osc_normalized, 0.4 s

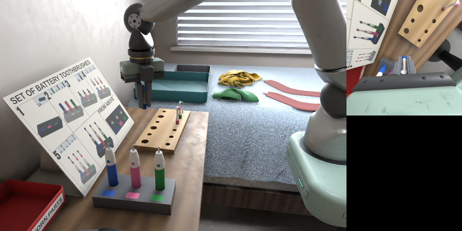R 580 48 189, 0 0 -100, -82 -57 0, 13. Base. Camera 386 698 467, 15 -89 -43, -99 -16 -1

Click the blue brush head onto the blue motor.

[0.145, 0.559, 0.091, -0.009, 0.006, -0.352, 1.00, 0.000, 0.000, 0.000]
